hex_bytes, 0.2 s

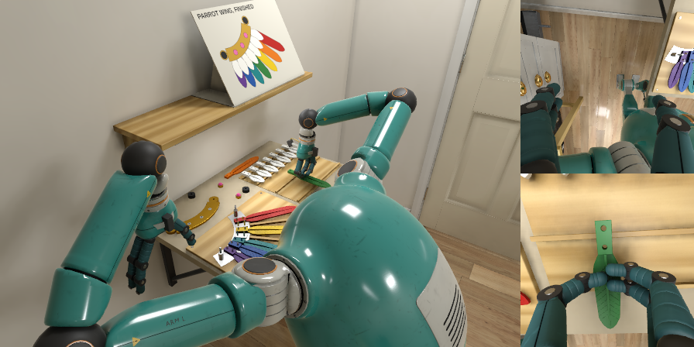R 155 739 1161, -3 100 0, 60 1 80, 0, tips 0 -9 130, 12 6 131, -12 6 131. L -203 539 530, 0 100 0, 58 0 82, 126, tips 0 75 145, 12 -74 147, -12 -74 147. Base. Camera 774, -1 53 85, 100 2 0

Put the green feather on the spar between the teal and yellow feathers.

7DF6DB7FC8047FF79BFF1800800800800800800800800800800800800800800800000800800800800800800800800800800800800
